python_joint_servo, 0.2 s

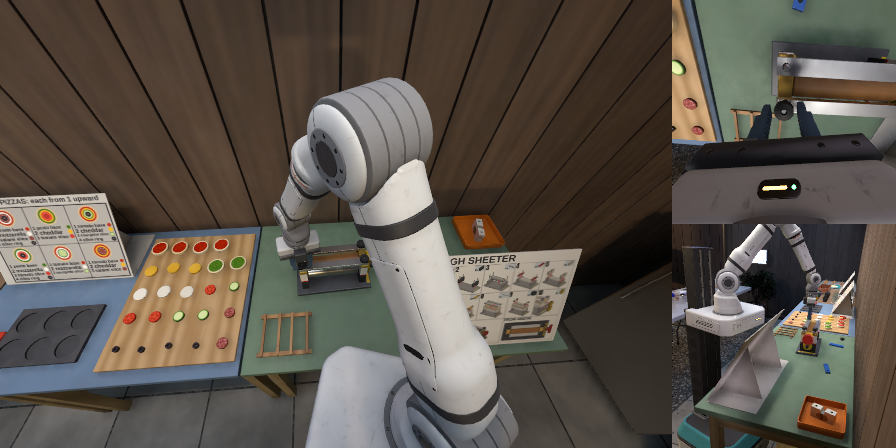R joints -48 32 117 0 32 -159, 375 346 152, 0 0 -100, 46 -89 0, 36. Torso joints 602. Base. Camera -1 166 810, 64 13 -76, 20 -98 0
arm.servo_j([-0.833, 0.560, 2.034, -0.002, 0.553, -2.781])
arm.gripper.move(0.036)
torso.move(0.602)
base.move(0.000, 0.000, 0.000)

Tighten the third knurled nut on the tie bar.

arm.servo_j([-0.832, 0.560, 2.034, 0.000, 0.552, -2.618])
arm.gripper.move(0.000)
